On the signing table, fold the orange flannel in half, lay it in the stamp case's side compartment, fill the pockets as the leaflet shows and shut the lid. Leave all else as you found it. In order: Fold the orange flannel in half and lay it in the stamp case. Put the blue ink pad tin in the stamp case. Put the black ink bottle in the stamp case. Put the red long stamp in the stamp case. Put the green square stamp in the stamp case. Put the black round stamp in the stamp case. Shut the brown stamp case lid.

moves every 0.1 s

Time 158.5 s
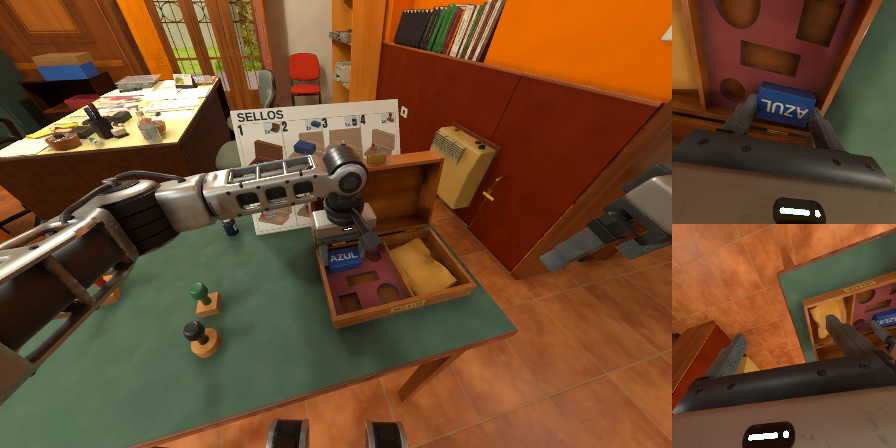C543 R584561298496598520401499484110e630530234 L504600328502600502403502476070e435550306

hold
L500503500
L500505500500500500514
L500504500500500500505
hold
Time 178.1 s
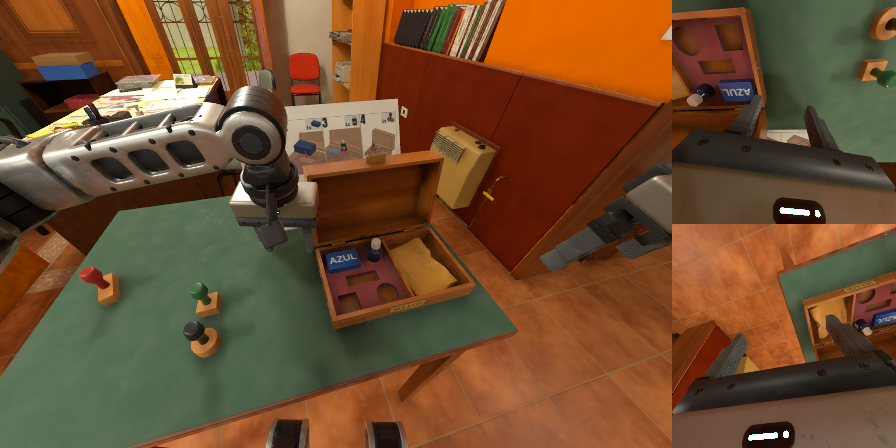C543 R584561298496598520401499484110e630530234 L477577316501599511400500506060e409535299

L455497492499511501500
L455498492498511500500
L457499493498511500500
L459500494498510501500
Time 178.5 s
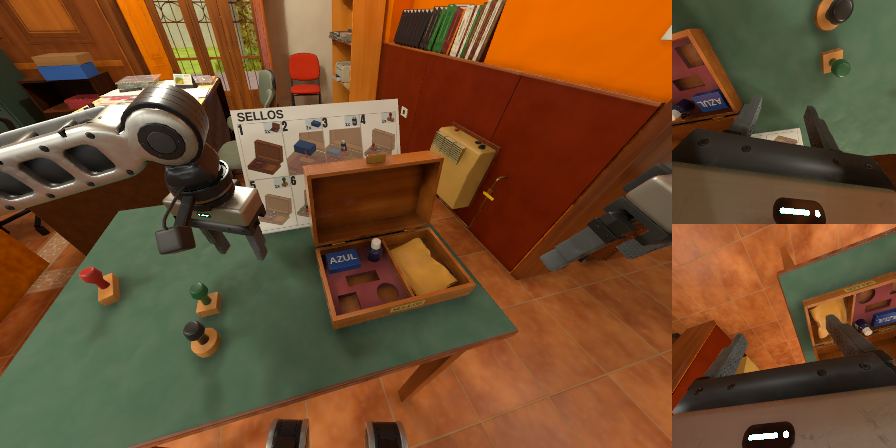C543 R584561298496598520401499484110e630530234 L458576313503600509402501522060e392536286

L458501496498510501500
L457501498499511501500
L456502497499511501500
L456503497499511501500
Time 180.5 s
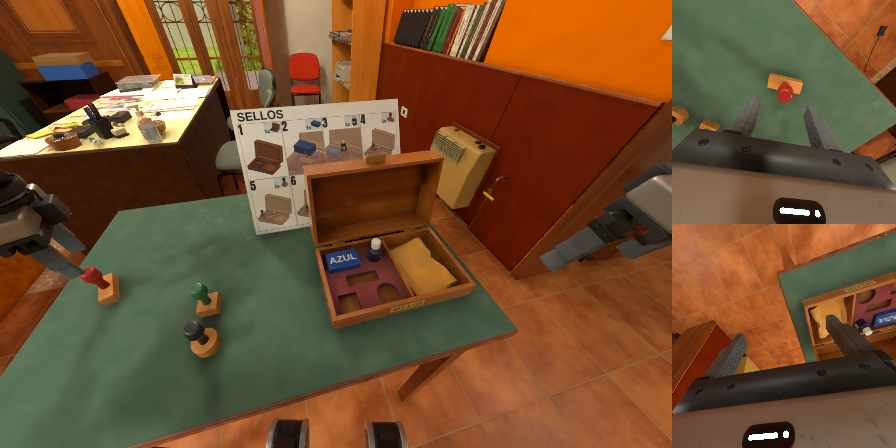C543 R584561298496598520401499484110e630530234 L384583313500600500439500580060e370533242

hold
L499503500
L497507499
L497511498500499500500
L497513499
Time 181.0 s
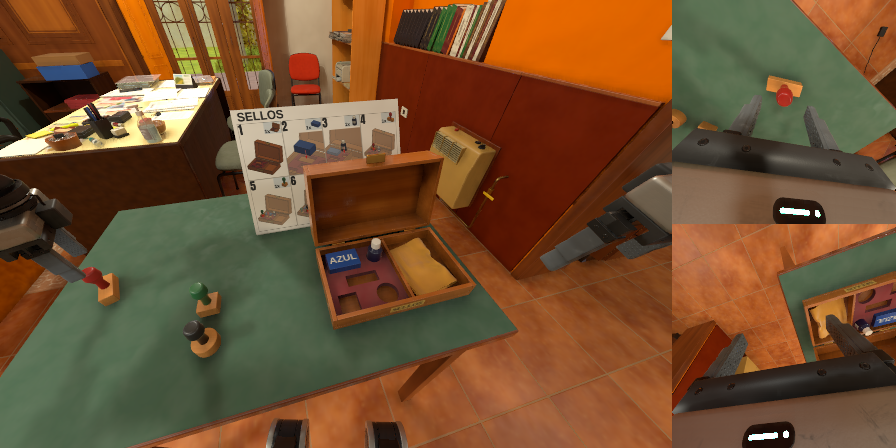C543 R584561298496598520401499484110e630530234 L383586313500600500439500579060e370533241

L498514500500499500500
L498513500
L500513500
L500513500
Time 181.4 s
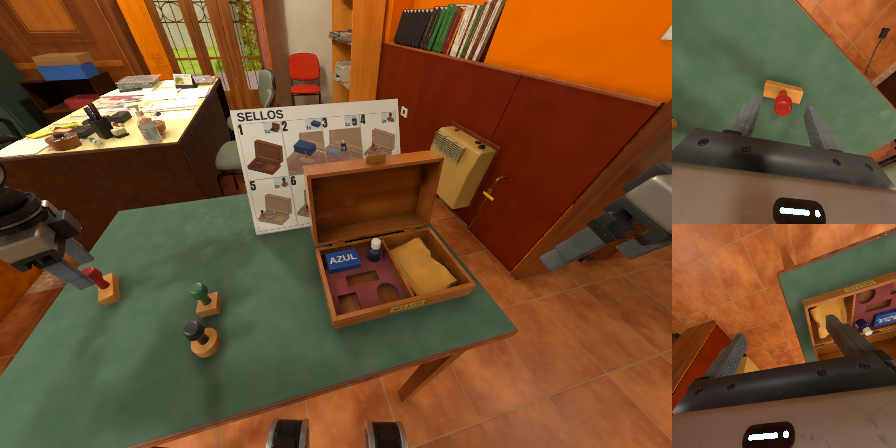C543 R584561298496598520401499484110e630530234 L382592313500600500438500579060e370533241

L501511500
L500510500
L500508500
L500506500
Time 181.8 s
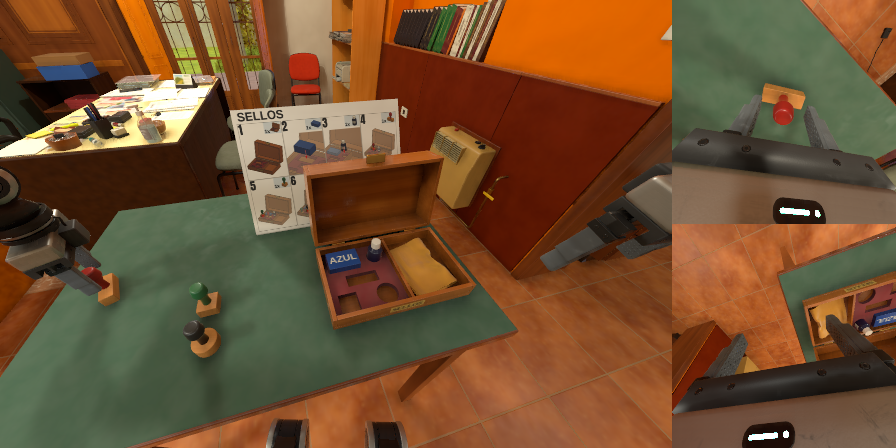C543 R584561298496598520401499484110e630530234 L382596313500600500438500579060e370534242

hold
hold
hold
L500500500500500500495
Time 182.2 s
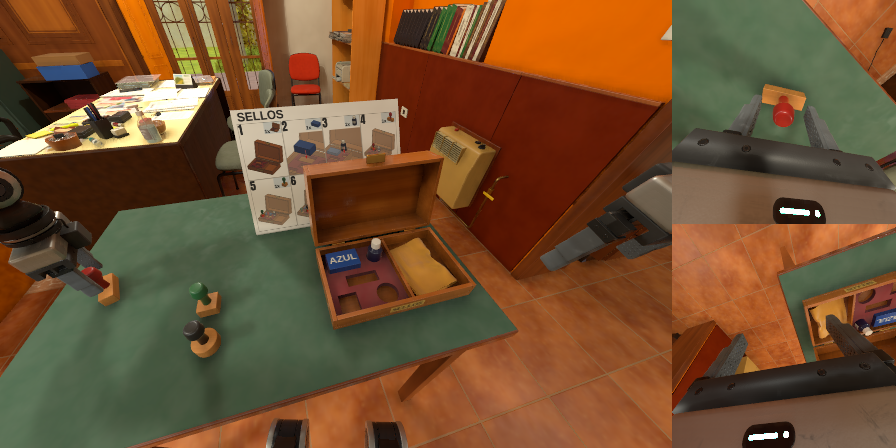C543 R584561298496598520401499484110e630530234 L382597313500600500438500579060e370534242

hold
L500500500500500500495
hold
L500500500500500500495
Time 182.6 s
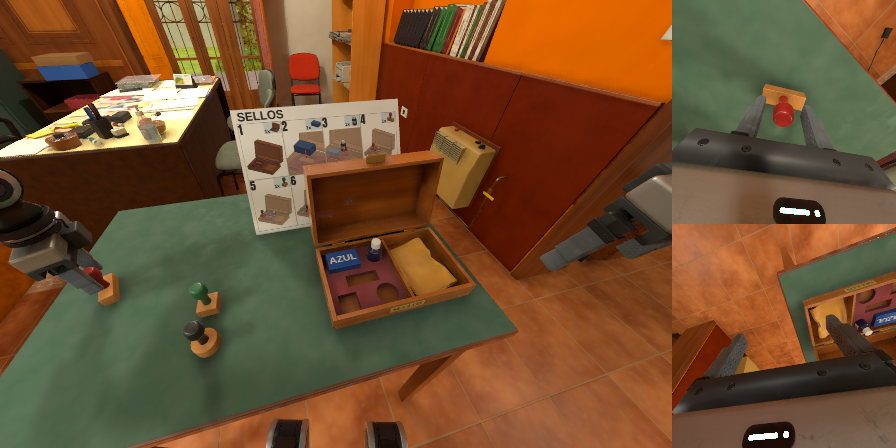C543 R584561298496598520401499484110e630530234 L382597313500600500438500579050e370534242

hold
L500500500500500500495
hold
L500500500500500500495
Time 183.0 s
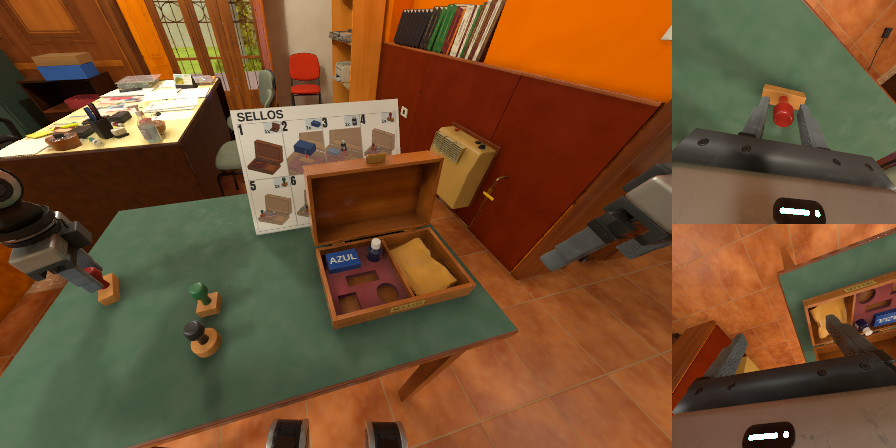C543 R584561298496598520401499484110e630530234 L382597313500600500438500579040e370534242

hold
L500500500500500500495
hold
L500500500500500500495
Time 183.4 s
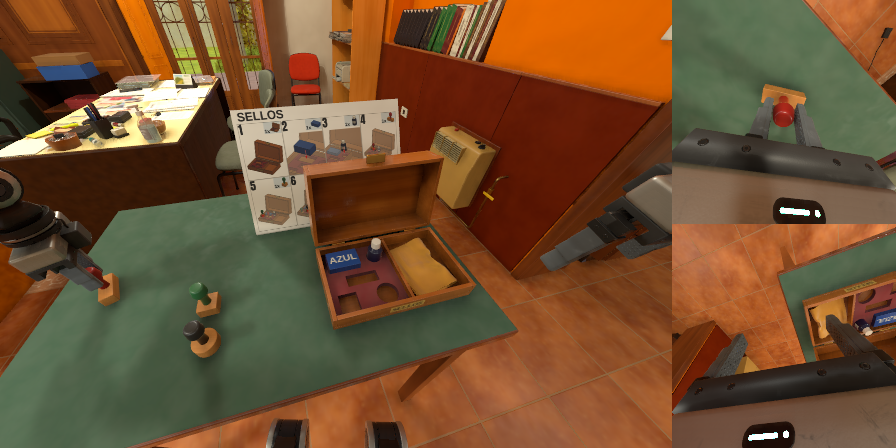C543 R584561298496598520401499484110e630530234 L382597313500600500438500579030e370534242

hold
L500500500500500500495
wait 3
L500495500
L501490500
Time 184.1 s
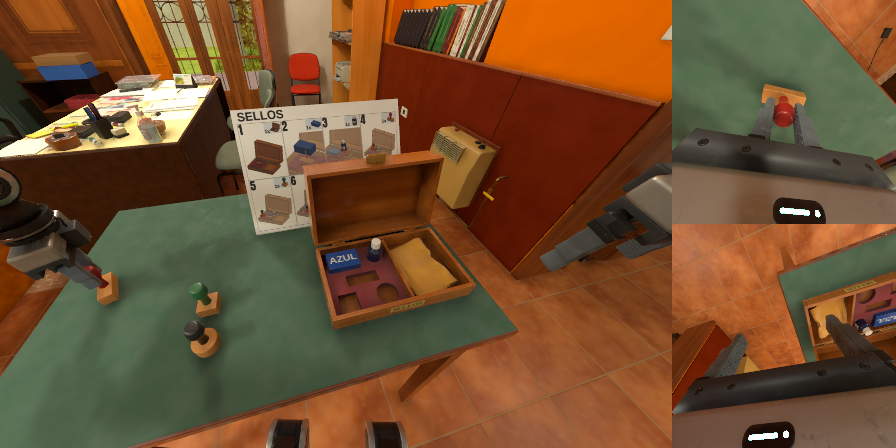C543 R584561298496598520401499484110e630530234 L382596313500600500438500579026e370534242

L503485500
L504482500
L506480501
L510480502500498500500
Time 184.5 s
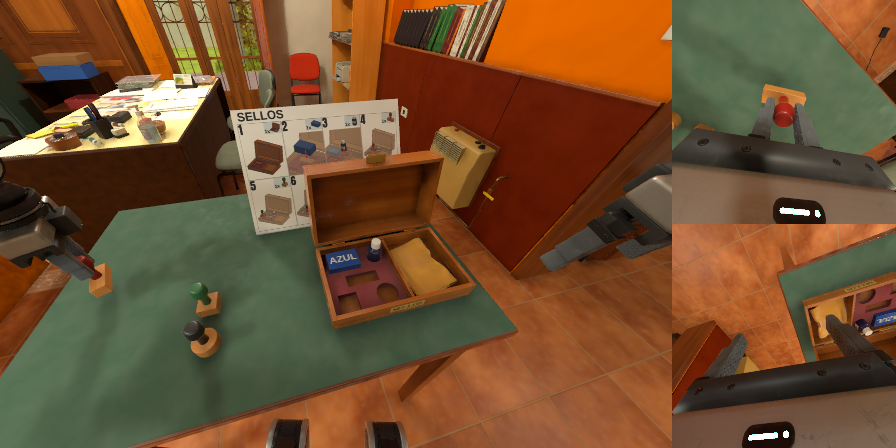C543 R584561298496598520401499484110e630530234 L384588313500600500438500578026e370533242

L519478503500495500500
L528476505499491500500
L535476506499488500500e502500519
L541480505500487499500e503498521
